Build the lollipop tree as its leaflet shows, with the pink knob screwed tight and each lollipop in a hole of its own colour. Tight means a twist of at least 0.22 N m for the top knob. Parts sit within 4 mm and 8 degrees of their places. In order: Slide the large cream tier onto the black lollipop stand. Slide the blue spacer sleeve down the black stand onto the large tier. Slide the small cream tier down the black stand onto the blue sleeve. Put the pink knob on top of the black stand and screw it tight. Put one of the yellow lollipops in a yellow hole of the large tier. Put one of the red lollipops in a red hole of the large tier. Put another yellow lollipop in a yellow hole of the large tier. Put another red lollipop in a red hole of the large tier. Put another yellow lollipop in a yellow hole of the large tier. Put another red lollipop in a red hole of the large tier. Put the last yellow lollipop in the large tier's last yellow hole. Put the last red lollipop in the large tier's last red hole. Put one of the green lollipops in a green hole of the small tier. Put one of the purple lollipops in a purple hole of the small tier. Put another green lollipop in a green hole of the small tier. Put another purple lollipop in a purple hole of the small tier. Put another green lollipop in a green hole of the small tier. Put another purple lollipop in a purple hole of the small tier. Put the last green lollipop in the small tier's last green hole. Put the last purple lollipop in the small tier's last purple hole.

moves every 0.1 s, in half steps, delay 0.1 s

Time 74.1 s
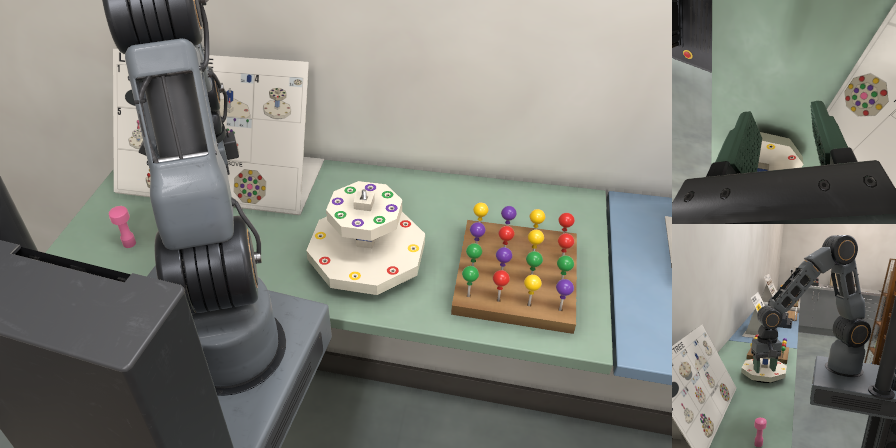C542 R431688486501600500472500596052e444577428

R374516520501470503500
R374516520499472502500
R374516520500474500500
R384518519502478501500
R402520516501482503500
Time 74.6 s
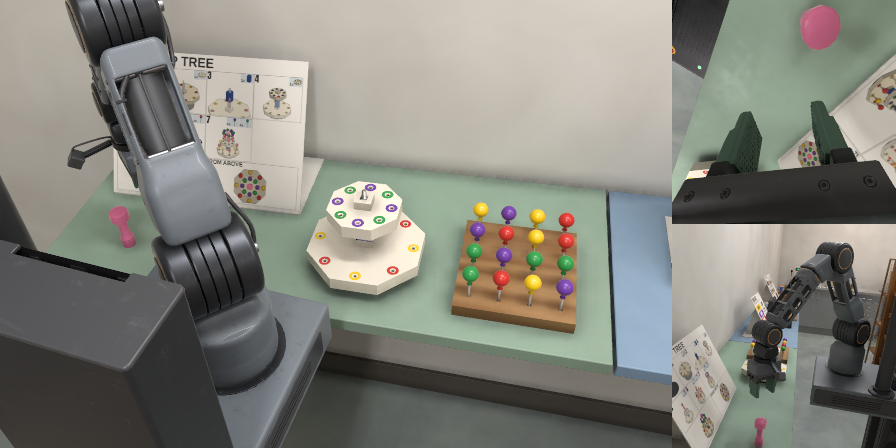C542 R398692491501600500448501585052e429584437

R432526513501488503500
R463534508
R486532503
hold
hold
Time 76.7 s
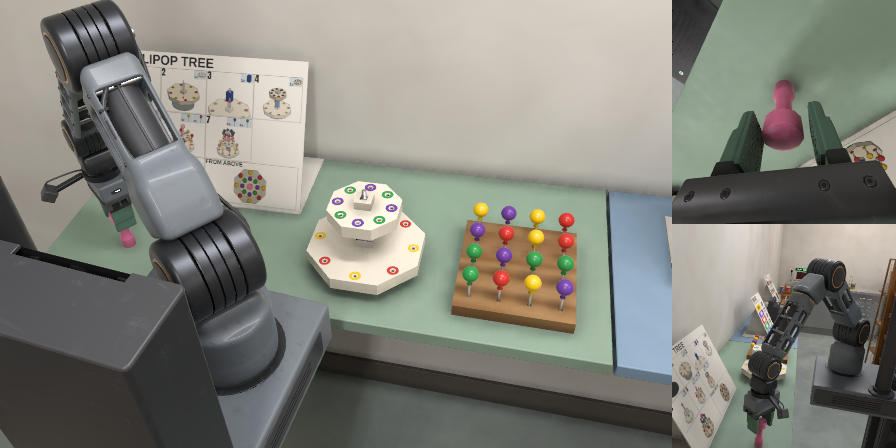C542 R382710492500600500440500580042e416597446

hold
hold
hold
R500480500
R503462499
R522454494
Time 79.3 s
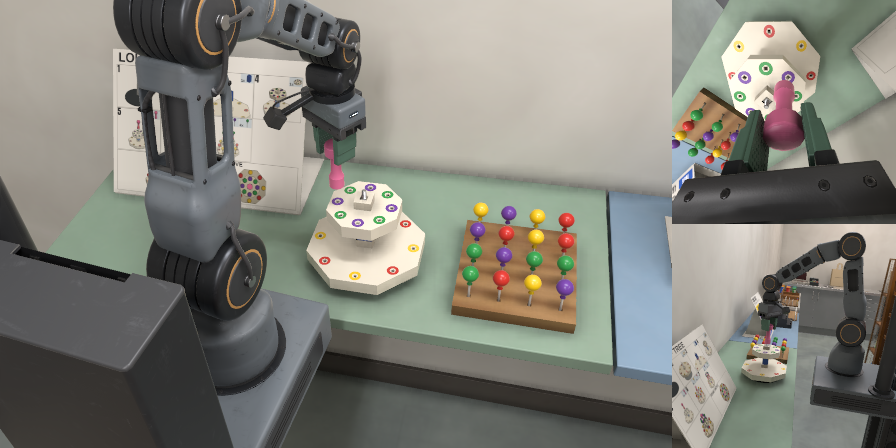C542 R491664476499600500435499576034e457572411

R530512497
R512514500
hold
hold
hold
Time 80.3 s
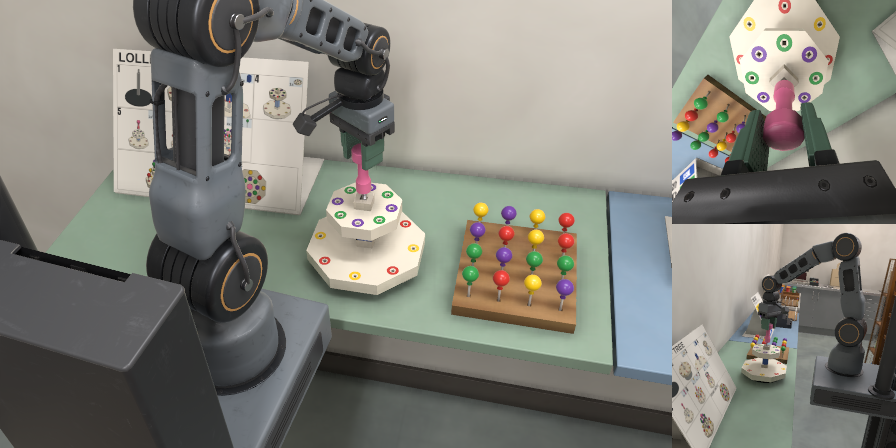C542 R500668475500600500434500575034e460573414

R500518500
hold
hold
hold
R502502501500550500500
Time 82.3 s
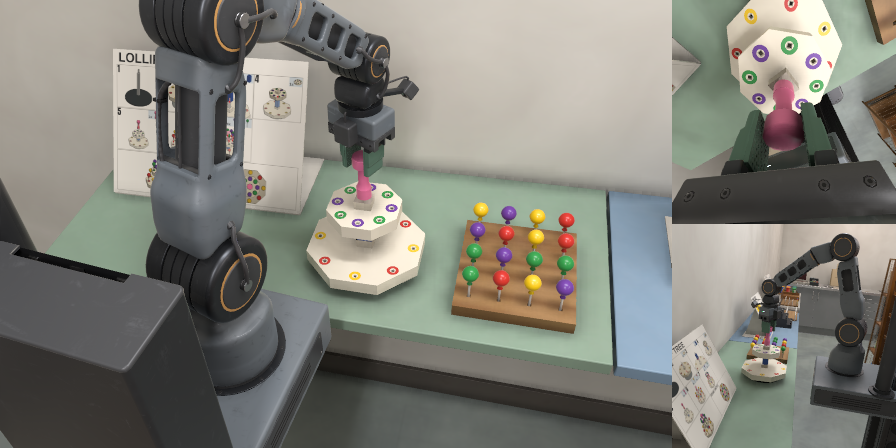C542 R499670475499600500568500427034e461574416

R503502502499622497500
R503502502499622497500
R503502502497622498500
R503502502497622498500
R503502502497624498500
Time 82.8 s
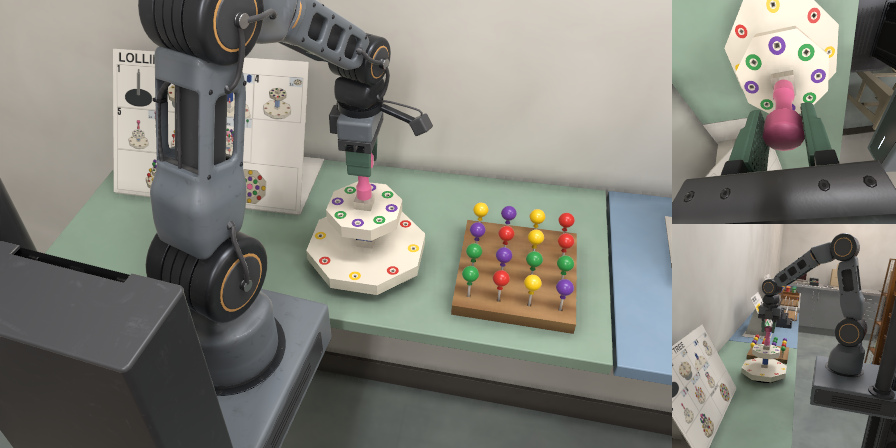C542 R499671475499600501465501406034e461574416

R504502500498624499500
R503502499497622501500
R503502499497622501500
R503502499497622501500
R503502499497614501514
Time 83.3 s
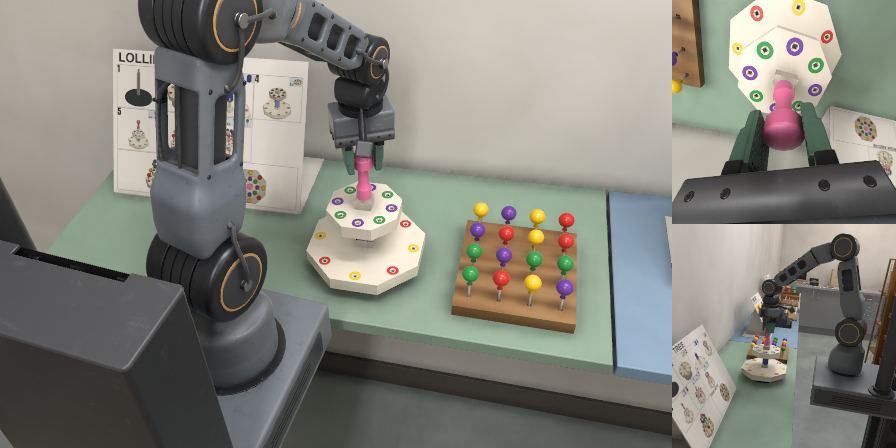C542 R500671475500600501400500490034e461574416

R502502501497572501510
R502502501498528499500
R502502501500506500500
hold
hold
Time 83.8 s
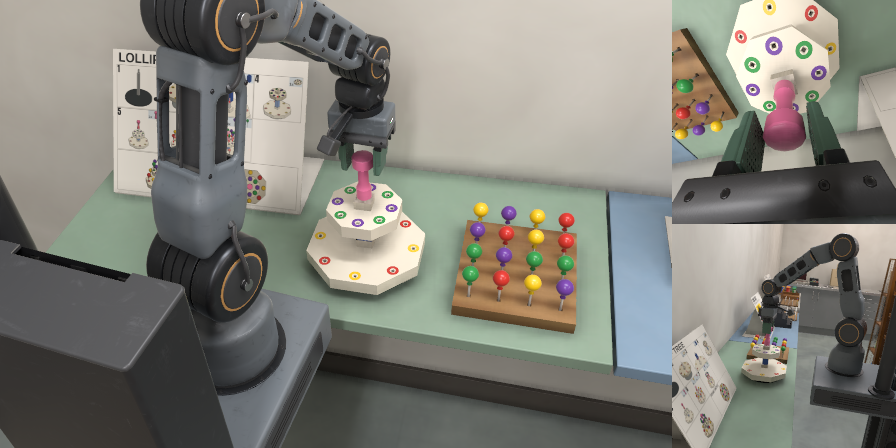C542 R500671476500600501406500533044e461574416

hold
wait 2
R500500500500450500500
R500500500499400502500
R498500499499380502500
R500500500502378501500
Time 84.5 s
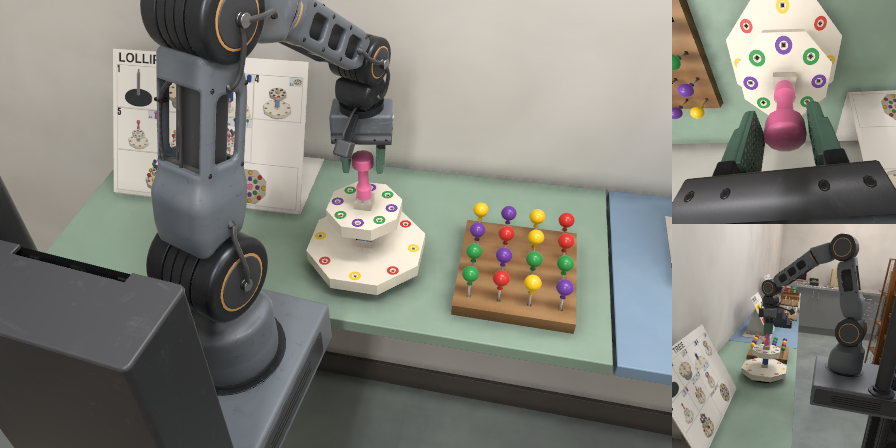C542 R500671476500600500400500499044e462574416

R500500500502378501500
R501500498502378501500
R500500500500378500500
R500500500500378500500
R500500500499376502500
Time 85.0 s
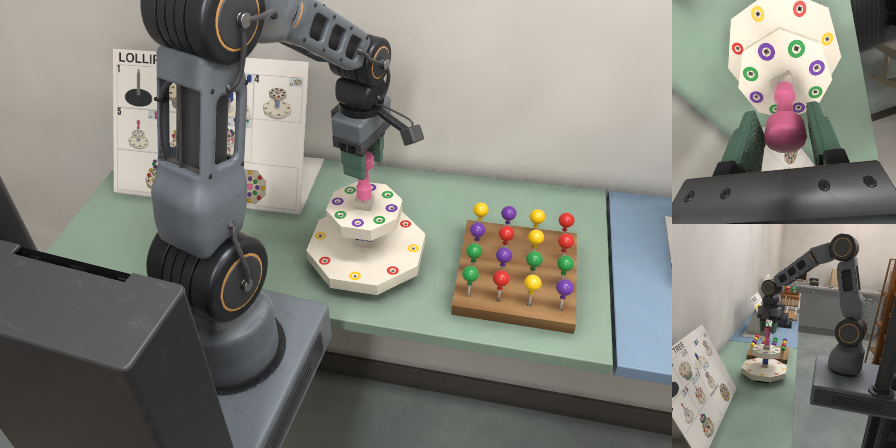C542 R500671475500600500457500410044e461574416

R500500500501376503500
R500500500502378501500
R500500500500378500500
R500500500500378500500
R502500501499378502500
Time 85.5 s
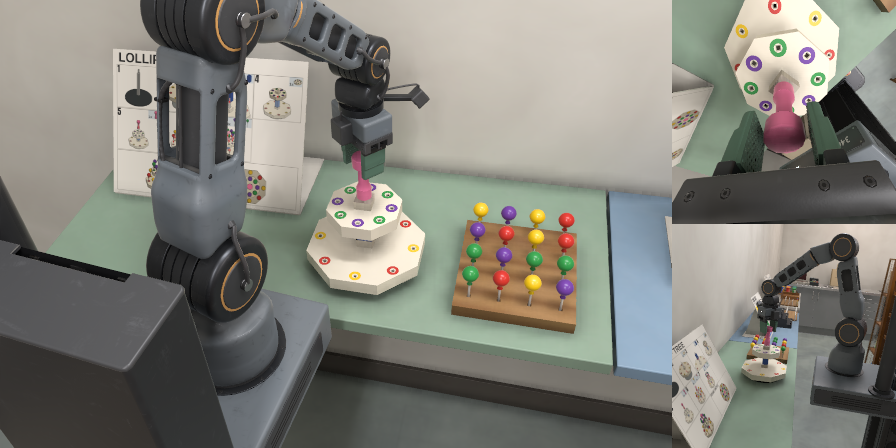C542 R500671475500600500563500423044e461574416

R500500500501378503500
R500500500502378501500
R500500500502378501500
R500500500500378500500
R500500500500378500500
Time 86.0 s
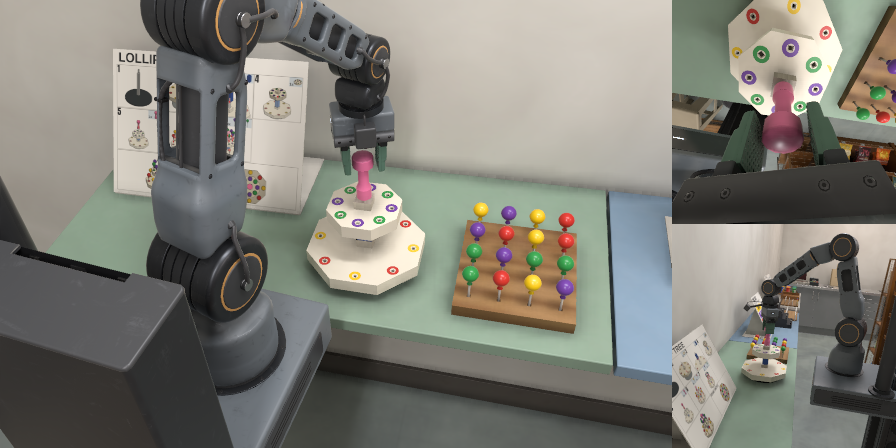C542 R500671475500600500597500523044e462574416

R500500500500376500500
R500498500502378501500
R500500500502386501480
R500500500500428500500
R500500500500472500500
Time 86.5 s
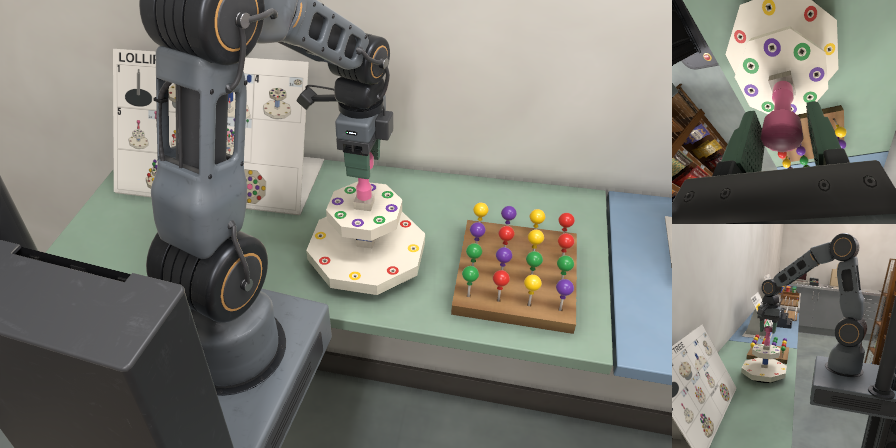C542 R500671475500600501523499597044e461574416

hold
hold
hold
R502500501500510500500
R502500501500550500500
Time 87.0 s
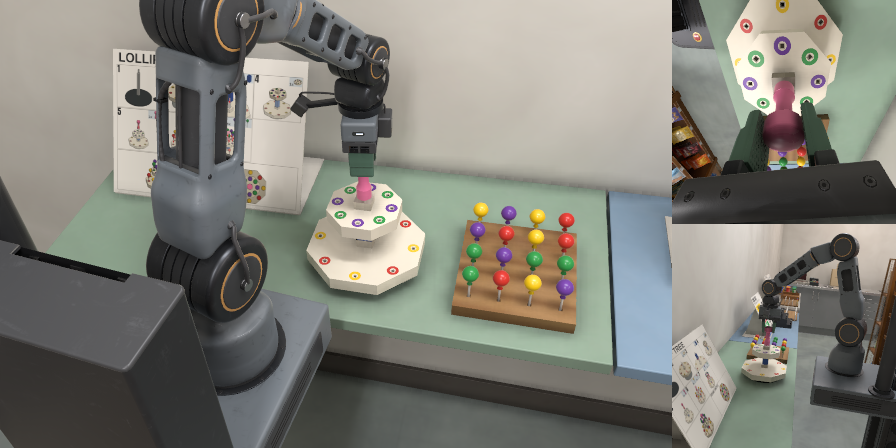C542 R500671475500600500511500599034e461574416

R502500501500596500500
R502500501498618499500
R502500501498622499500
R502500501498624499500
R501500503498624499500
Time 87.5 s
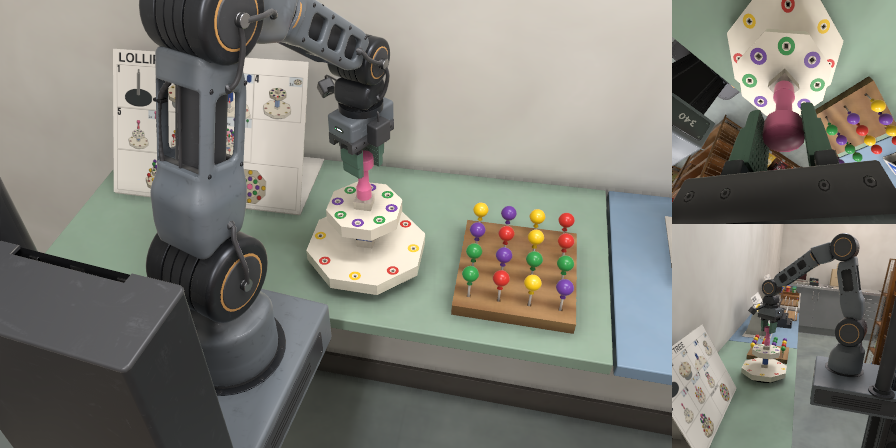C542 R500671475500600500578500562034e461574416

R501500503498624499500
R502500501498624499500
R503500502498624499500
R503500502498624499500
R503500502499624497500
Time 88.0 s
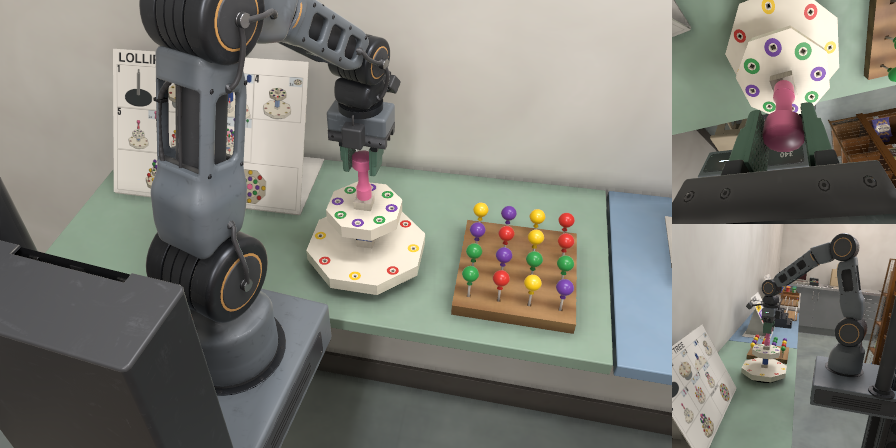C542 R500671475500600500590500456034e462574416

R503500502499624497500
R503500502497624498500
R503500502497624498500
R503500502497622498500
R503500502497622498500
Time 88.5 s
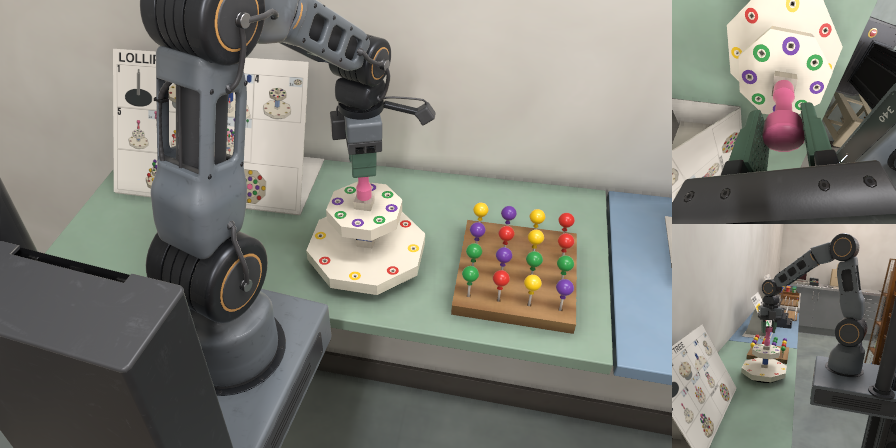C542 R499671475499600501499501400034e462574416

R503500502497624498500
R504500500497624498500
R503500499496624500500
R503500499497624501500
R502500501497624501500
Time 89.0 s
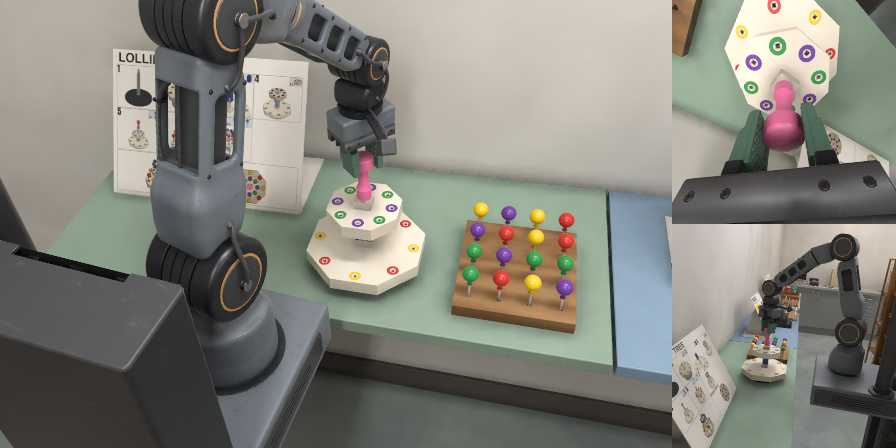C542 R500671475500600501409500458034e461574416

R502500501497614501514
R502500501497572501510
R502500501499528502500
R502500501500506500500
hold
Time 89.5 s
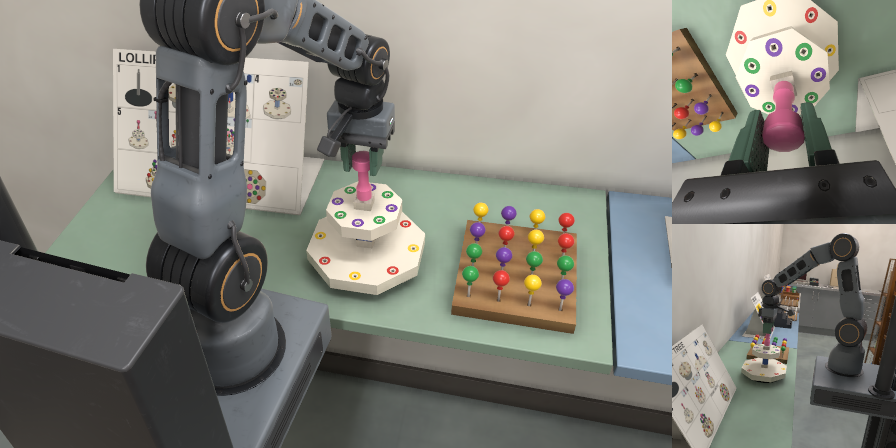C542 R500671475500600500405500533034e461574416

hold
hold
hold
R500500500499450502500
R500500500499400502500
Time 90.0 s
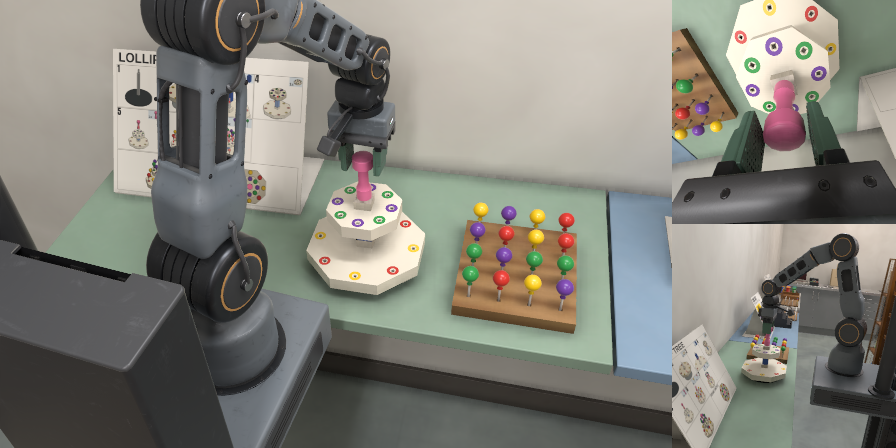C542 R500671476500600500405500530044e461574416

R500500500502380501500
R500500500502378501500
R501500498502378501500
R500500500500378500500
R500500500500378500500
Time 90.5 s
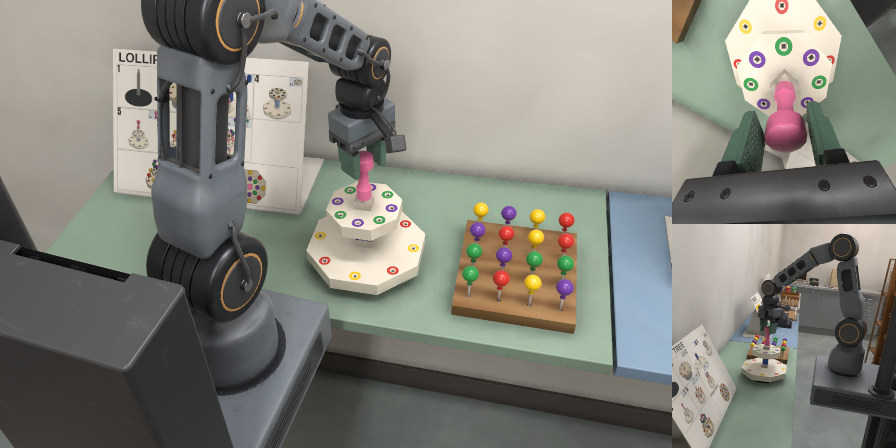C542 R500671475500600500430500429044e462574416

R500500500499376502500
R500500500499378502500
R500500500502378501500
R500500500502378501500
R500500500500378500500
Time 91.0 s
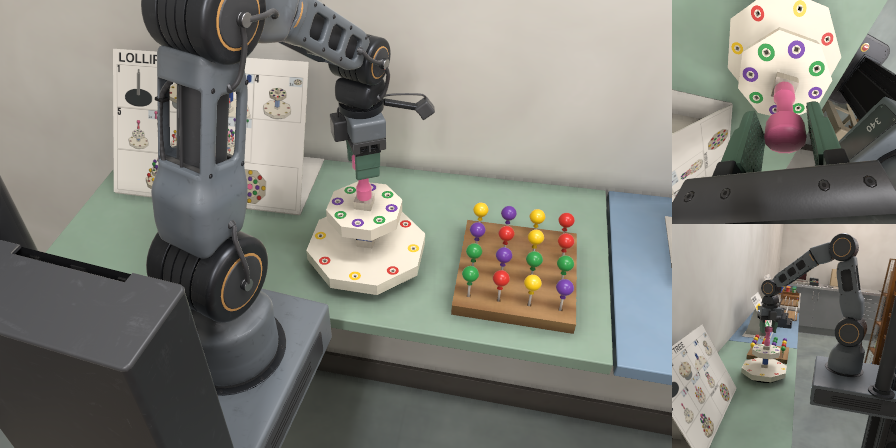C542 R500671475500600500534500406044e462574416

R500500500499378502500
R500500500499378502500
R500500500502378501500
R500500500502376501500
R501498498500376500500
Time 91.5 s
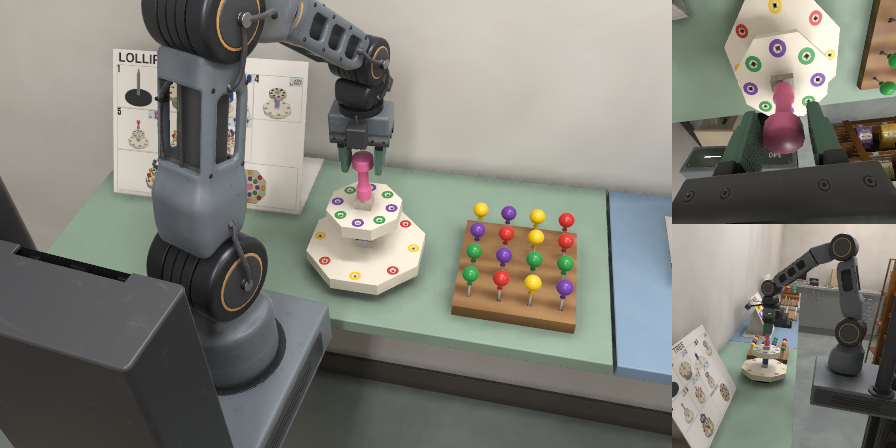C542 R500671475500600500599500490044e462574416

R500500500500378500500
R500500500500378500500
R500500500499378502500
R500500500499378502500
R500500500502386501480
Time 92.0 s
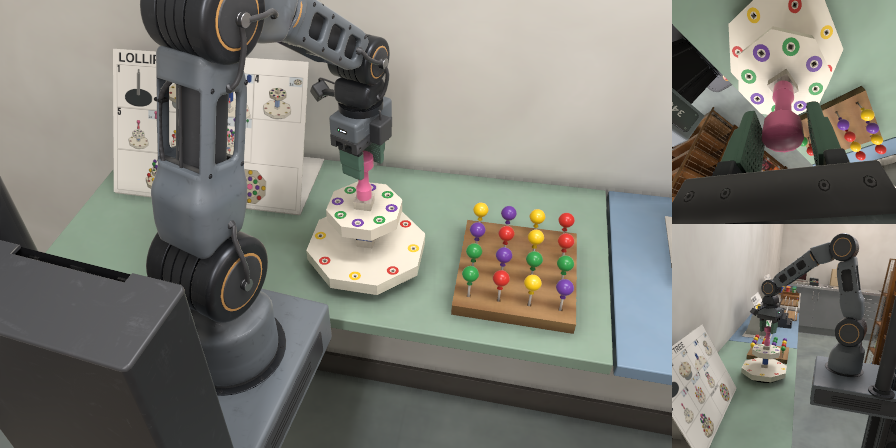C542 R500671475500600500552500585044e461574416

R500500500502428501500
R500500500500472500500
hold
hold
hold
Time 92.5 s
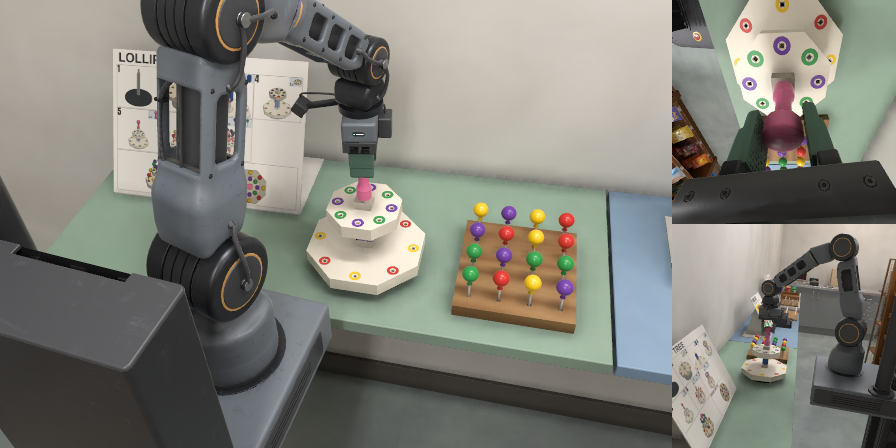C542 R500671475500600500511500599035e461574416

R501498503500510500500
R502498501500550500500
R502500501501596498500
R501500503501620498500
R501500503501624498500
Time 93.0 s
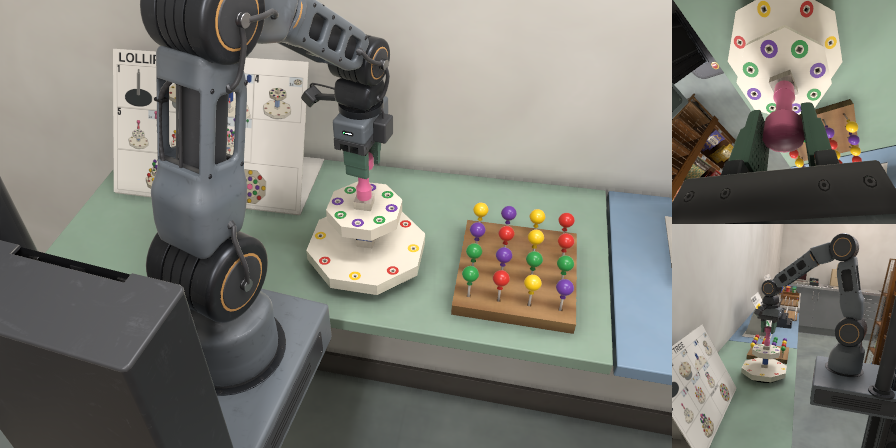C542 R500671475500600500554500584034e462574416

R501500503499624497500
R501500503499624497500
R501500503499624497500
R502500504499624497500
R502500504499624497500
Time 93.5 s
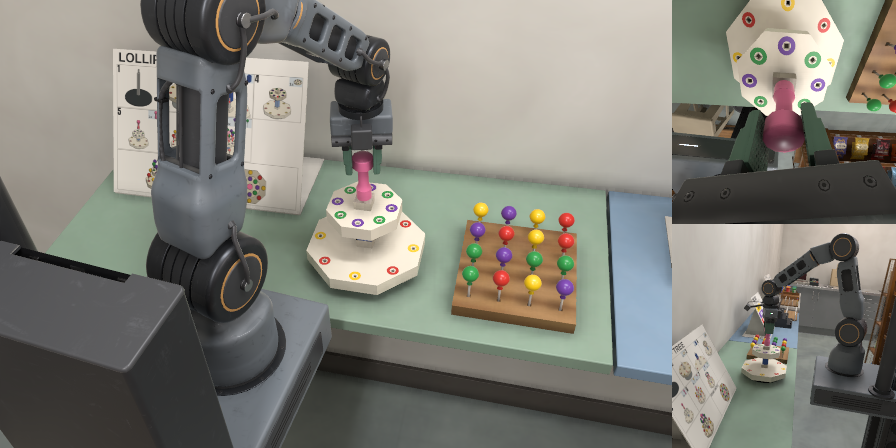C542 R500671475500600500599500488034e462574416

R503500502499624497500
R503500502499624497500
R503500502498624496500
R503500502497624498500
R503500502497624498500
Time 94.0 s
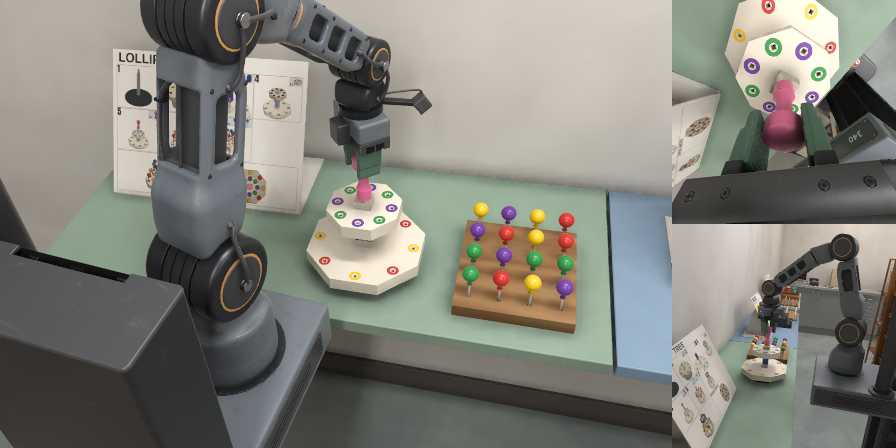C542 R499671475499600501533501406034e462574416

R503500502497624498500
R503500502497624498500
R503500502496624500500
R504500500496624500500
R503500499496624500500
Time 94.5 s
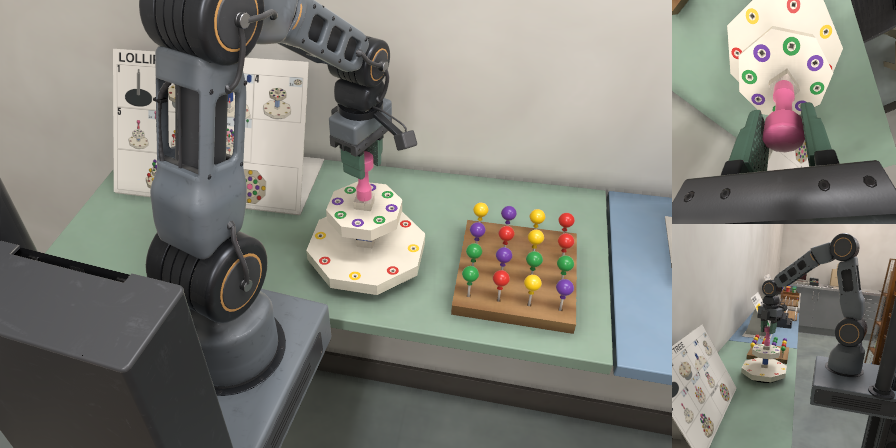C542 R499671475500600501429501430034e461574416

R503500499497624501500
R503500499497624501500
R503500499497616501515
R502500501499574502510
R502500501499530502500
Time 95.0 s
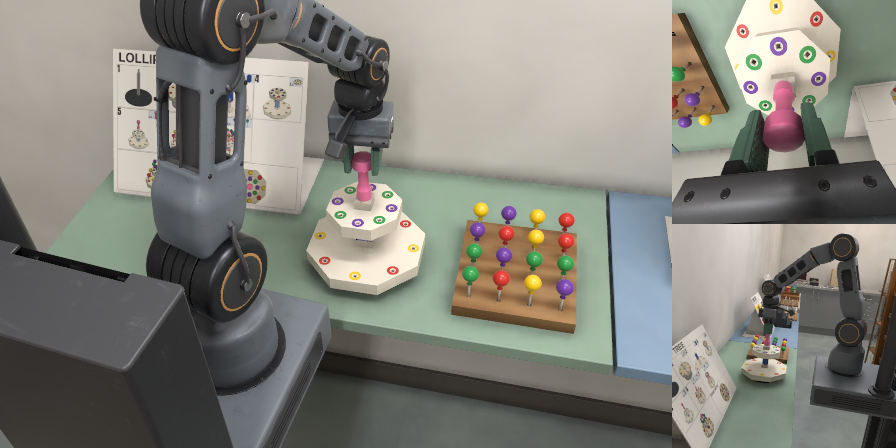C542 R500671475500600501404500527034e461574416

hold
hold
R498498499500500500500
hold
R500500500
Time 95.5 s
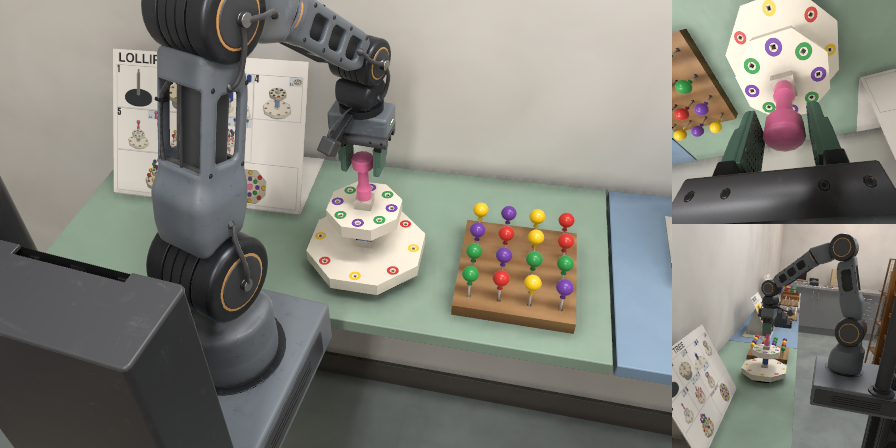C542 R500671475500600500406500533044e462574416

hold
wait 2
R500500500500450500500
R500500500500400500500
R500500500502378501500
R500500500501378503500
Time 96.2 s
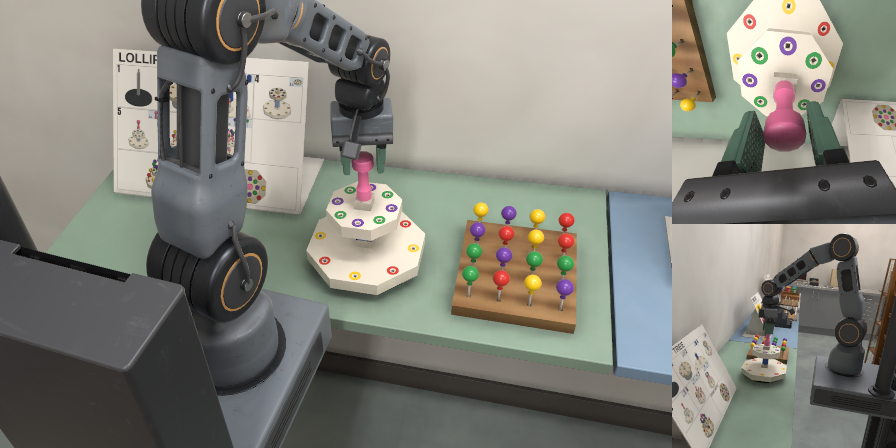C542 R500671476500600500401500487044e462574416

R501500498499378502500
R501500498500378500500
R500500500502378501500
R500500500502378501500
R500500500502378501500
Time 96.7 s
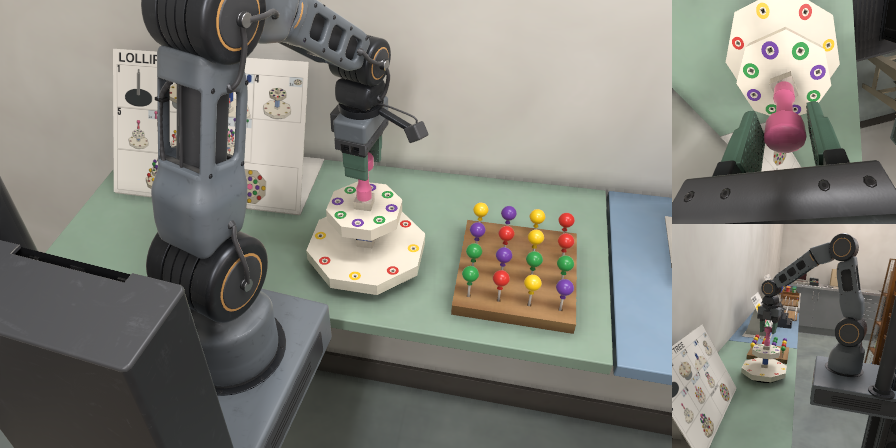C542 R500671475500600500468500405044e462574417

R500500500500378500500
R500500500499378502500
R500500500499376502500
R500500500502376501500
R500498500502378501500
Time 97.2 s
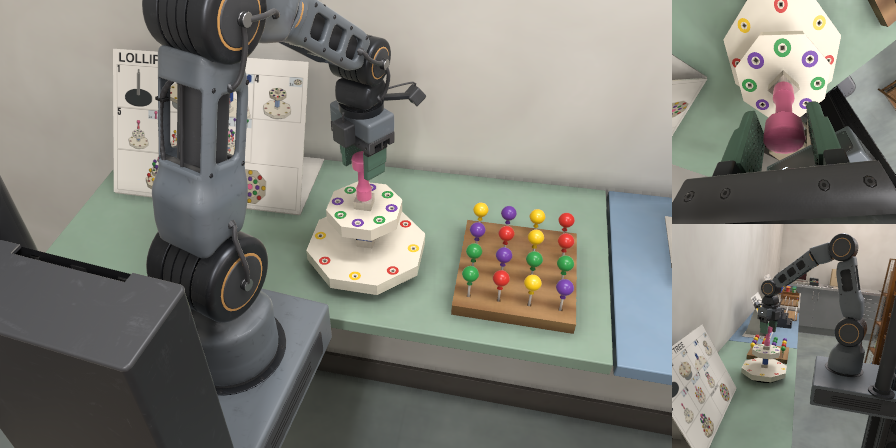C542 R500672475500600499572500431044e462574417

R500500500500378500500
R502500501500378500500
R500500500500378500500
R500500500499378502500
R500500500499378502500
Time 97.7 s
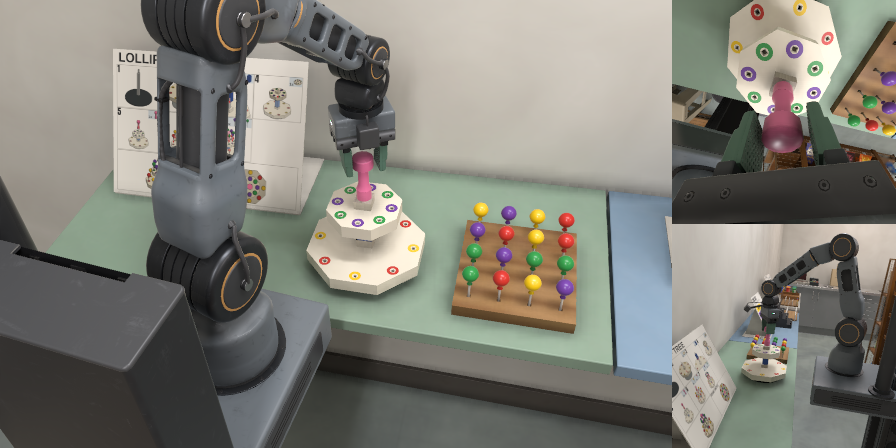C542 R500671475501600500594499534044e462574416

R500500500502378501500
R500500500502378501500
R500500500502386501480
R500500500500426500500
R500500500500472500500
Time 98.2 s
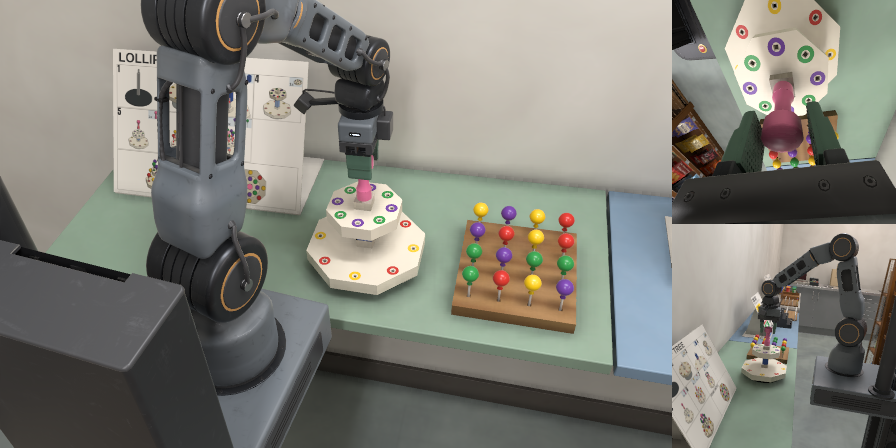C542 R500671476500600500516500599044e462574416

hold
hold
hold
R502500501500508500500
R502500501500550500500
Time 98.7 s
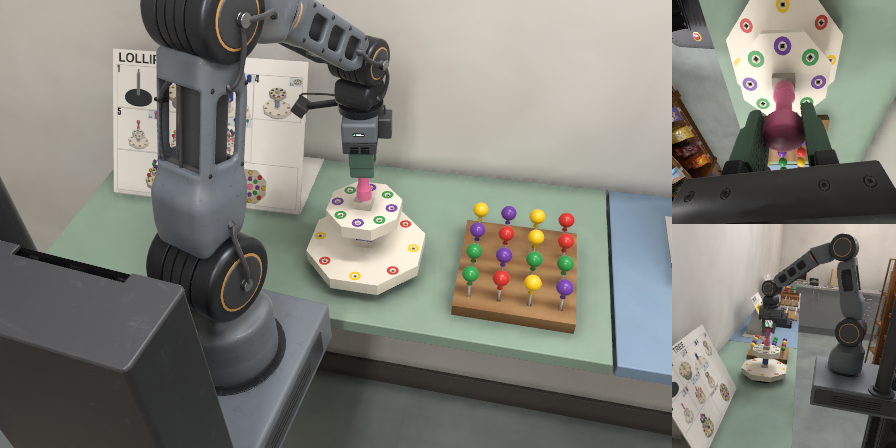C542 R500671475500600500511500599034e462574416

R502500501500596500500
R501500503498620499500
R501500503498624499500
R501500503498624499500
R501500503498624499500
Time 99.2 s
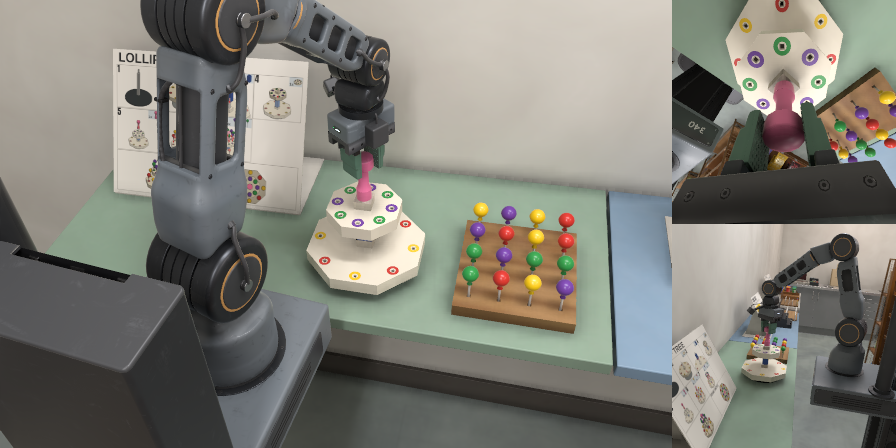C542 R500671475500600500585500553034e462574416

R501500503498624499500
R502500504498624499500
R502500504499626497500
R503500502499626497500
R503500502499624497500
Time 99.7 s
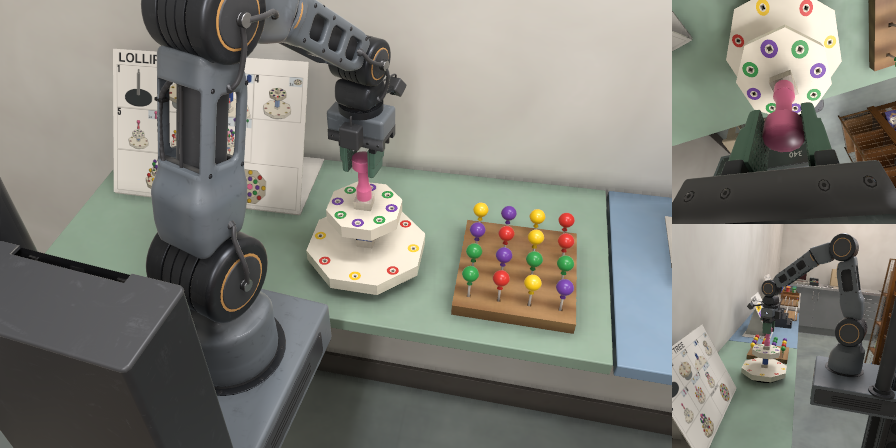C542 R499672475499600500585501447034e462574417

R503500502498624496500
R503500502498624496500
R503500502497624498500
R503500502497624498500
R503500502497624498500
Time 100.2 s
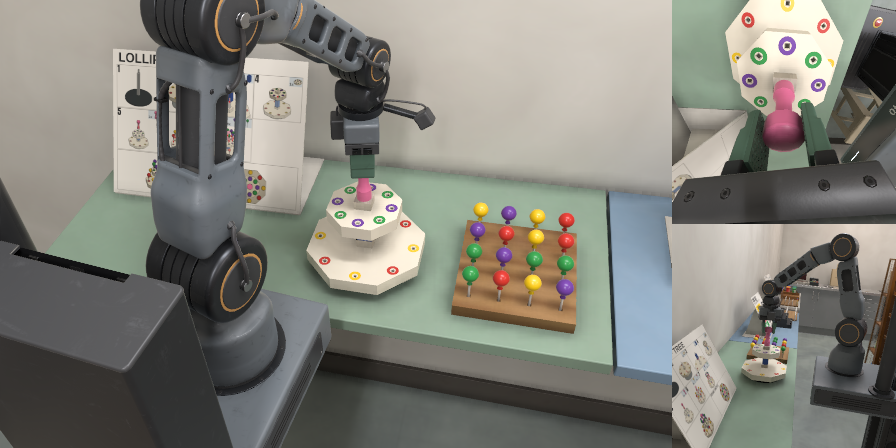C542 R499672475499600501489501401034e462574416

R503500502496624500500
R504500500496624500500
R503500499497624501500
R503500499497624501500
R502500501497626501500
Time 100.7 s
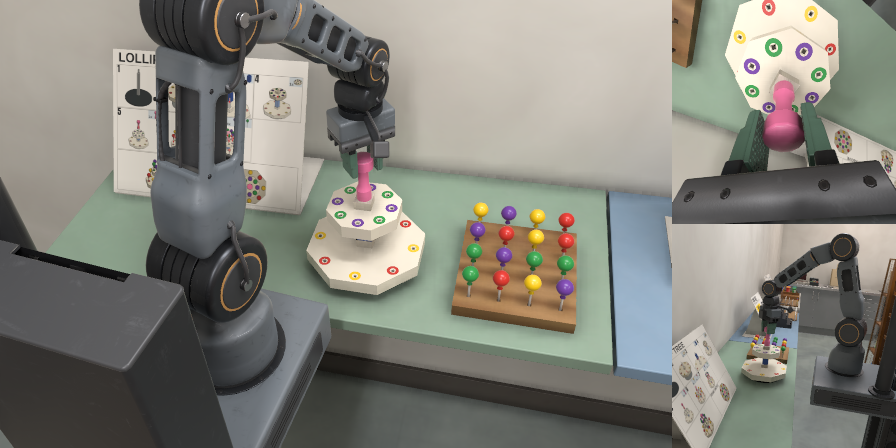C542 R500672475500600501406501467034e461574416

R502500501497616501514
R502500501499574502510
hold
R502500501500506500500
hold
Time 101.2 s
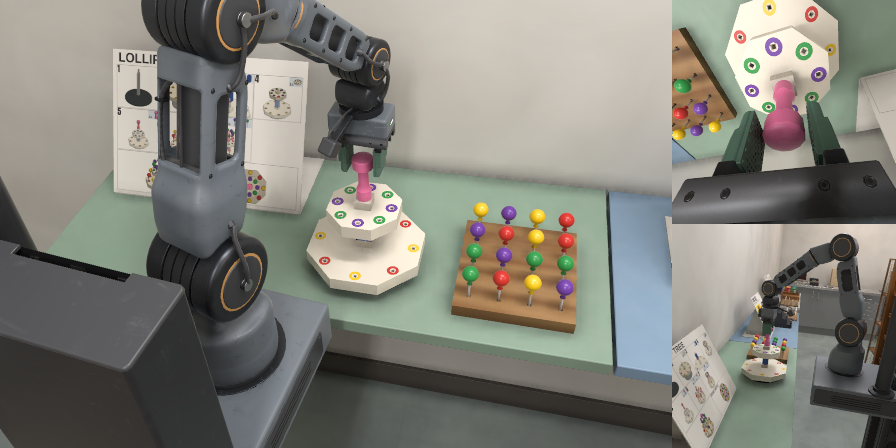C542 R500672476500600501405500532044e462574416

hold
hold
hold
R500500500499454502500
R500500500499406502500
R500500500502386501500
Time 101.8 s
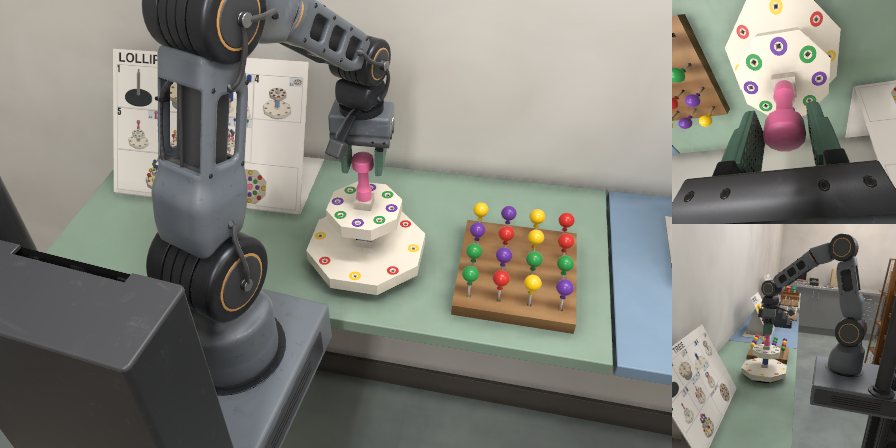C542 R500672476500600500401500511044e462574417

R500500500502386501500
R501500498500386500500
R500500500500386500500
R500500500501386503500
R500498500501386503500
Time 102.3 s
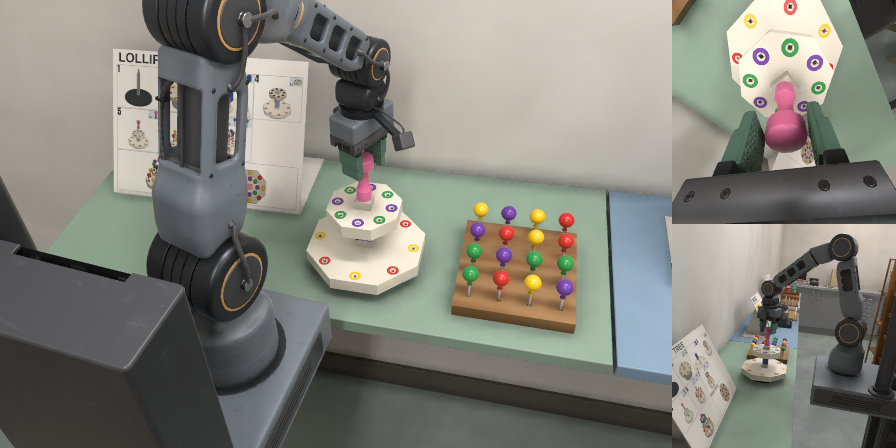C542 R500672476500600500441500419044e462574417

R500500500500386500500
R500500500500386500500
R500500500502384501500
R500500500502384501500
R500500500500386500500
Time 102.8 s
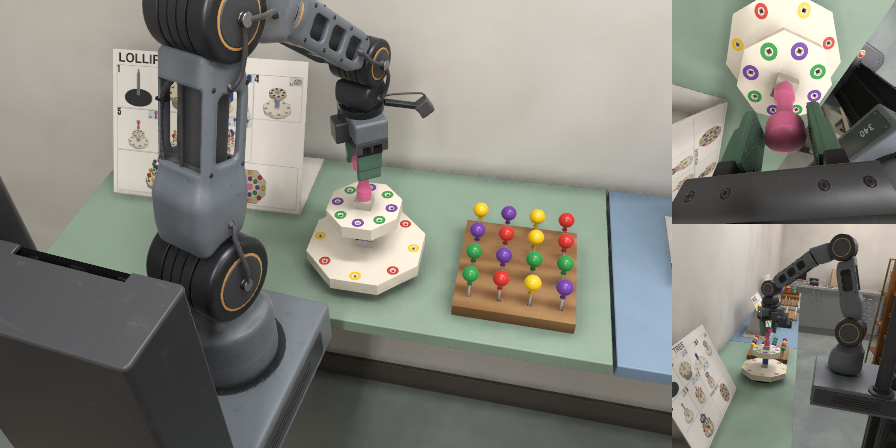C542 R500672476500600500541500409044e462574417

R500500500500386500500
R500500500499386502500
R501500498499386502500
R500500500500386500500
R500500500502386501500
